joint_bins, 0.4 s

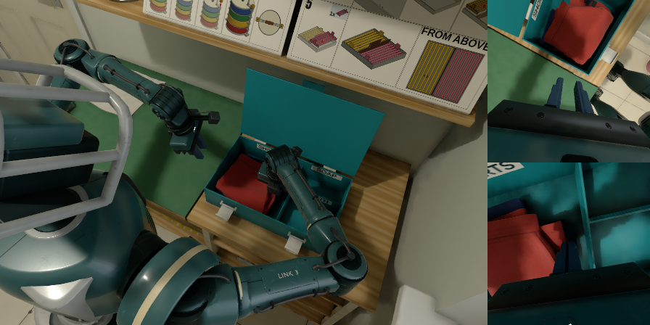R joints 71 42 -83 100 69 -81 50, 485 -177 811, 14 2 -99, 15 -99 0, 2. L joints 98 29 -89 120 85 -83 24, 388 31 964, 22 -14 -96, -91 -39 -15, 22. Torso joints 345. Base. Camera 7 -378 1679, 48 33 -82, 57 -82 1

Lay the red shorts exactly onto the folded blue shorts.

128 127 128 128 128 128 129 12 128 128 128 128 128 128 128 52 128 128 128 128
